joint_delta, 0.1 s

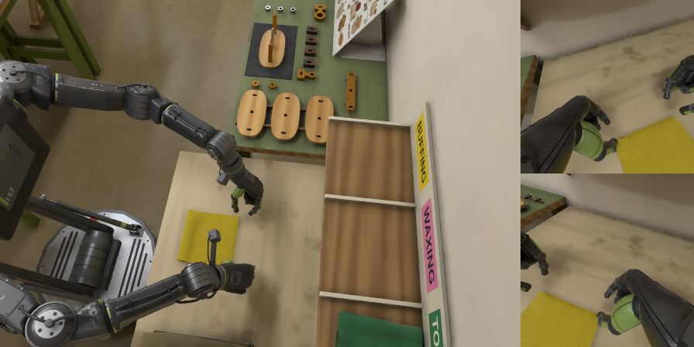R joints 81 24 -96 57 91 -45 43, 653 -91 45, -19 42 -89, 98 0 -21, 16, tips 15 25 124, 16 68 125, 6 43 74, -10 40 66, -21 39 59. L joints 63 18 -55 59 59 -63 41, 649 71 47, -19 -42 -89, -98 -1 21, 16, tips 15 -25 124, 15 -68 126, 6 -43 74, -10 -40 66, -21 -39 59. Torso joints 387. Base. Camera 760 -387 1145, -6 47 -88, 99 12 -1

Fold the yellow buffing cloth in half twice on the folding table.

R523540487582453523557500t500500499i500500500m500500500r500500500l500500499 L502538478580486508548501t500500500i500500500m500500500r500500500l500500500 T498
